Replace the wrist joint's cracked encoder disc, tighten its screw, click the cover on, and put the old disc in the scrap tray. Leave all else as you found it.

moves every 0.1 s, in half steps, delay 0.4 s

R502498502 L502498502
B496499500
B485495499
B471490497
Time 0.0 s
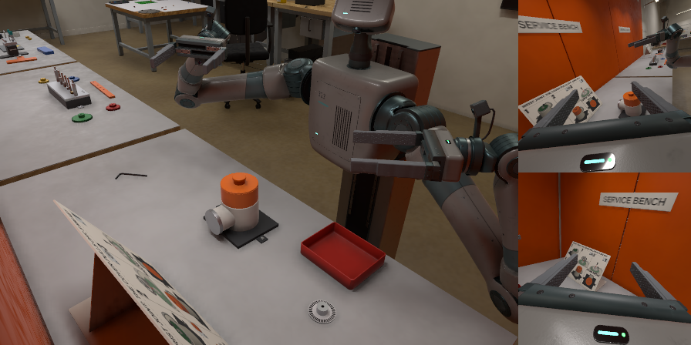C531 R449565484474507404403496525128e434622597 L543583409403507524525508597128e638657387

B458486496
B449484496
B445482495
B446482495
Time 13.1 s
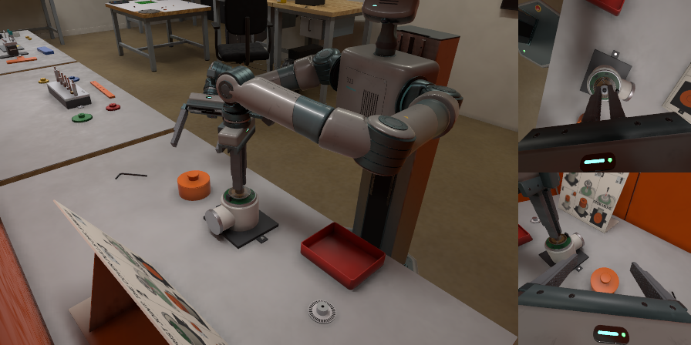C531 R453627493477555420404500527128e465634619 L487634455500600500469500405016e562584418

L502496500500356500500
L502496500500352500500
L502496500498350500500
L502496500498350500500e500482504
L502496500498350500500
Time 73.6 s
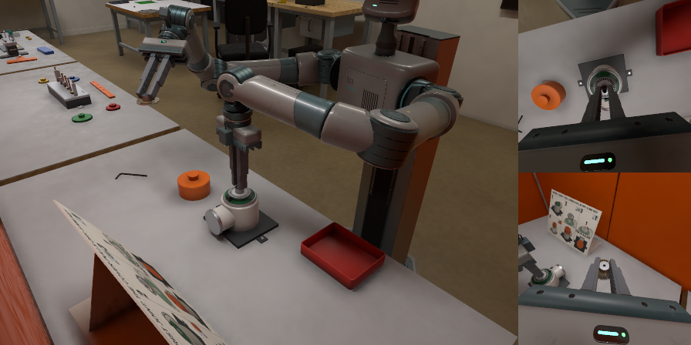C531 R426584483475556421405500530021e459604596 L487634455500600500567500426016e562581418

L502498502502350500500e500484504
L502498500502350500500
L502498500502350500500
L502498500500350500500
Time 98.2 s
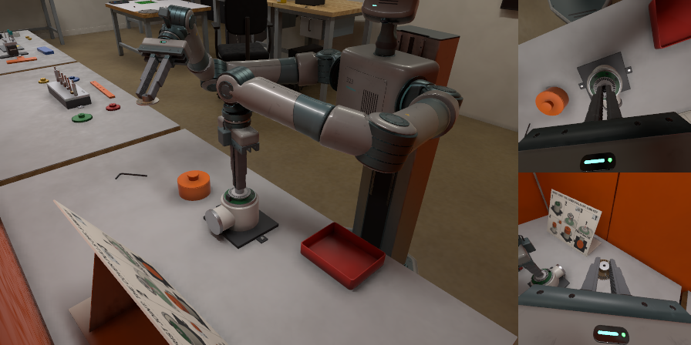C531 R426584483475556421405500530021e459604596 L487634455500600500540500408008e562583418

L504498502500418500500
L502500502500378500500
L502498502500360500500e498488504
L502498500500352500500
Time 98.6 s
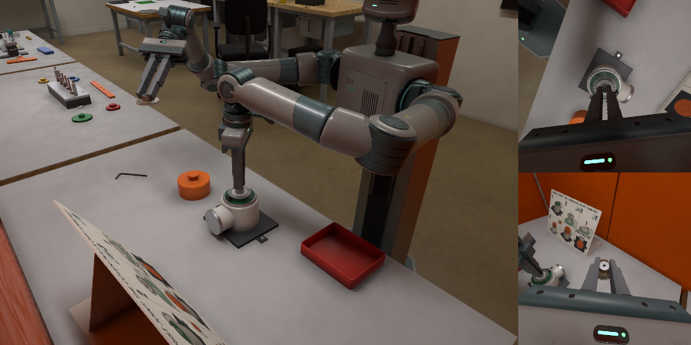C531 R426584483475556421405500530021e459604596 L487634455499600500479500402021e562584418

L504498502502350500500
L504498502502350500500
L502498500502350500500
L502498500500350500500e498486504
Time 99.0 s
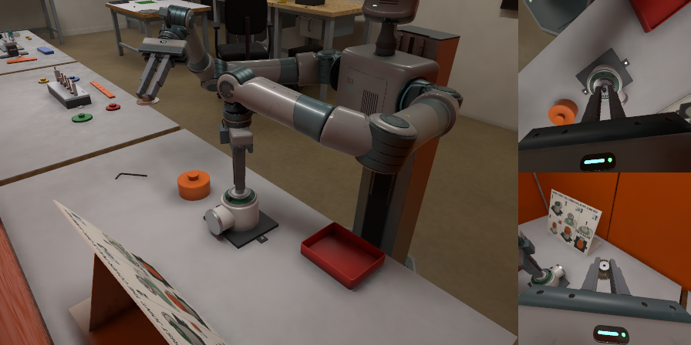C531 R426584483475556421405500530021e459605596 L487634455499600500531500405016e562583418

L502498502500350500500
L502498502500350500500
L502498502502350500500
L502498500502348500500
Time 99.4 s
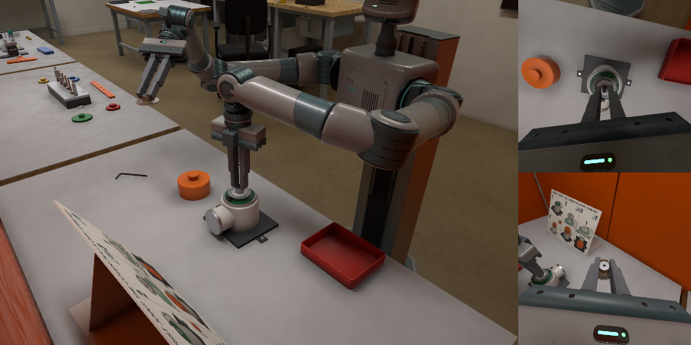C531 R426584483475556421405500530021e459605596 L487634455500600500591500458016e563581418

L502498500502348500500e502482504
L502498500500348500500
L502498502500350500500
L502498502500350500500
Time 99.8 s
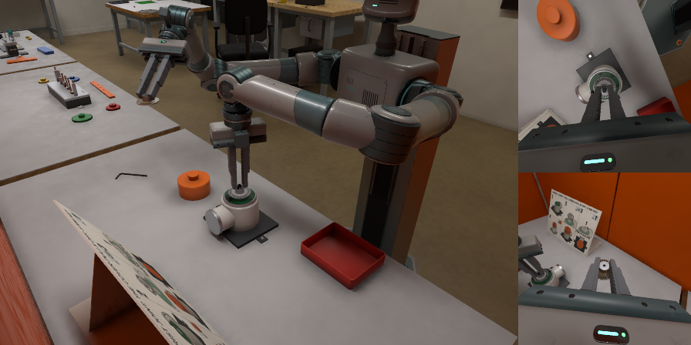C531 R426584483475556421405500530021e459604596 L487634455500600500592500538016e563578419

L502498502500350500500
L502498500502350500500
L502498500500350500500
L502498500500350500500e502478506
